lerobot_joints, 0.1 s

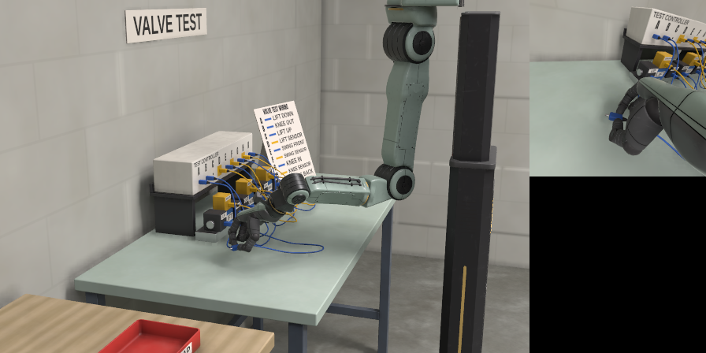R joints -46 -1 101 -38 -76 97, 510 274 45, 29 31 -91, 75 -66 1, 0, tips 22 43 128, 25 71 130, 8 54 75, -14 52 67. Torso joints 733. Base. Camera -183 2071 748, 31 -92 -24, -95 -32 -1
{"j1.pos": -46.2, "j2.pos": -0.7, "j3.pos": 100.8, "j4.pos": -37.9, "j5.pos": -76.4, "j6.pos": 97.0, "grip.pos": 0, "thumb_x.pos": 22.3, "thumb_y.pos": 43.2, "thumb_z.pos": 127.5, "index_x.pos": 25.4, "index_y.pos": 71.0, "index_z.pos": 130.4, "middle_x.pos": 8.2, "middle_y.pos": 53.9, "middle_z.pos": 75.4, "ring_x.pos": -13.5, "ring_y.pos": 51.8, "ring_z.pos": 67.1, "t1.pos": 732.9, "forward.pos": 0.0, "left.pos": 0.0, "turn_left.pos": 0.0}

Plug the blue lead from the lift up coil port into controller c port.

{"j1.pos": -41.4, "j2.pos": -1.8, "j3.pos": 107.6, "j4.pos": -38.2, "j5.pos": -81.6, "j6.pos": 93.5, "grip.pos": 1, "thumb_x.pos": 24.3, "thumb_y.pos": 52.2, "thumb_z.pos": 123.5, "index_x.pos": 26.4, "index_y.pos": 61.1, "index_z.pos": 124.4, "middle_x.pos": 8.2, "middle_y.pos": 53.9, "middle_z.pos": 75.1, "ring_x.pos": -13.5, "ring_y.pos": 51.8, "ring_z.pos": 66.3, "t1.pos": 733.0, "forward.pos": 0.3, "left.pos": 0.0, "turn_left.pos": 0.0}
